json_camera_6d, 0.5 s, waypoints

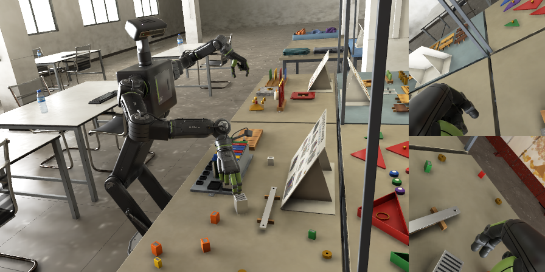R 111 188 1282, 10 93 37, 14 35 -93, 54, tips 15 12 124, 24 81 125, 6 81 125, -10 40 66, -21 39 59. L 211 -356 2011, 10 93 36, -99 10 1, 35, tips 15 -12 124, 15 -81 126, 6 -43 74, -10 -41 66, -22 -39 59. Base. Camera 756, -10 -93 -36
{"right": {"position": [0.111, 0.188, 1.282], "rotation": [0.986, -0.142, 0.093, 0.138, 0.351, -0.926], "gripper": 0.054, "thumb": [0.015, 0.012, 0.124], "index": [0.024, 0.081, 0.125], "middle": [0.006, 0.081, 0.125], "ring": [-0.010, 0.040, 0.066], "little": [-0.021, 0.039, 0.059]}, "left": {"position": [0.211, -0.356, 2.011], "rotation": [0.022, 0.356, -0.934, -0.995, 0.100, 0.015], "gripper": 0.035, "thumb": [0.015, -0.012, 0.124], "index": [0.015, -0.081, 0.126], "middle": [0.006, -0.043, 0.074], "ring": [-0.010, -0.041, 0.066], "little": [-0.022, -0.039, 0.059]}, "base": [0.000, 0.000, 0.000]}

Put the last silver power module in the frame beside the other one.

{"right": {"position": [0.127, 0.204, 1.292], "rotation": [0.986, -0.142, 0.092, 0.137, 0.346, -0.928], "gripper": 0.062, "thumb": [0.015, 0.008, 0.124], "index": [0.024, 0.086, 0.125], "middle": [0.006, 0.086, 0.125], "ring": [-0.010, 0.040, 0.066], "little": [-0.021, 0.039, 0.059]}, "left": {"position": [0.211, -0.356, 2.011], "rotation": [0.022, 0.356, -0.934, -0.995, 0.100, 0.015], "gripper": 0.035, "thumb": [0.015, -0.012, 0.124], "index": [0.015, -0.081, 0.126], "middle": [0.006, -0.043, 0.074], "ring": [-0.010, -0.041, 0.066], "little": [-0.021, -0.038, 0.059]}, "base": [0.000, 0.000, 0.000]}
